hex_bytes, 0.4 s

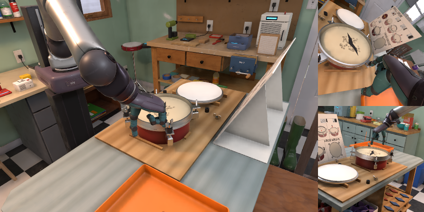R -41 352 487, 0 100 0, 91 0 42, 53, tips 15 -1 124, 16 90 126, 6 43 74, -9 40 66, -21 39 59. Base. Camera 469, -2 50 87, 100 5 0

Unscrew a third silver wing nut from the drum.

79583A80580080080070B8008008007F88317F7800800800800800800800800800800800800
